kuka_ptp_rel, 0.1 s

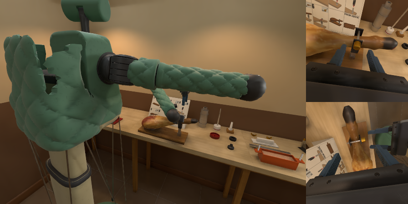R joints 79 69 -85 122 -96 87 -45, 634 -364 345, 0 1 -100, -99 -14 0, 92. L joints 85 -20 -120 96 -145 104 133, 569 -355 216, 86 12 -49, 13 -99 0, 55. Torso joints 935. Base. Camera -400 -709 695, 80 50 -32, 54 -84 3

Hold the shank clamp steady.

R: PTP_REL {A1 0.00, A2 -0.05, A3 -0.01, A4 -0.05, A5 0.00, A6 0.01, A7 0.00}
L: PTP_REL {A1 0.03, A2 -0.22, A3 0.41, A4 0.76, A5 0.27, A6 0.96, A7 0.26}
